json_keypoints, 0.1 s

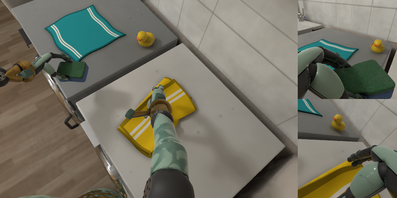R 481 -197 96, 13 22 -97, 98 -16 10, 81, tips 13 -11 103, 18 90 104, 4 90 105. L 537 100 130, 14 -73 -67, -99 -16 -4, 49, tips 13 -6 104, 18 -68 106, 4 -69 105. Camera 191 -200 710, 44 2 -90, 15 -99 6
{"right": {"points": [465.2, -223.5, 211.5, 431.7, -189.2, 90.6, 530.5, -205.5, 100.4], "thumb": [12.8, -10.6, 103.1], "index": [18.2, 89.5, 103.9], "middle": [3.6, 89.9, 105.1]}, "left": {"points": [520.0, 187.6, 210.6, 502.8, 94.5, 129.1, 571.3, 105.4, 131.8], "thumb": [12.5, -6.5, 104.4], "index": [17.7, -67.9, 105.6], "middle": [3.6, -69.0, 105.4]}}

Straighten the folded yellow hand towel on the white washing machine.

{"right": {"points": [472.5, -220.3, 211.9, 434.5, -198.3, 89.4, 534.6, -200.9, 99.2], "thumb": [12.3, -10.5, 103.3], "index": [18.3, 90.1, 103.6], "middle": [3.1, 89.5, 104.8]}, "left": {"points": [519.9, 187.6, 210.7, 509.9, 95.6, 129.5, 563.9, 104.2, 131.5], "thumb": [13.3, -10.8, 104.4], "index": [17.7, -66.1, 105.5], "middle": [4.0, -66.5, 104.6]}}
